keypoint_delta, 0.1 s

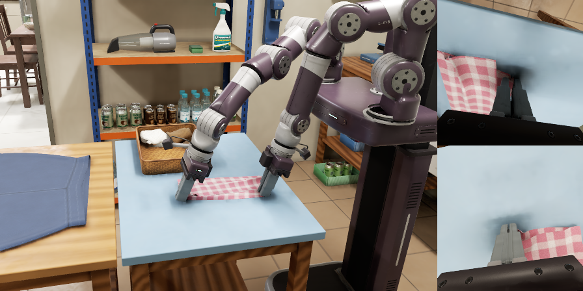R -84 581 983, -35 93 -6, -25 -3 97, 2. L 149 582 1025, -30 95 -3, 26 5 -96, 8. Base. Camera 1398, 1 40 92, 100 -3 0

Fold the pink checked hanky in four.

R500505502499500505501500496 L500503501500499504502500496 B500500500
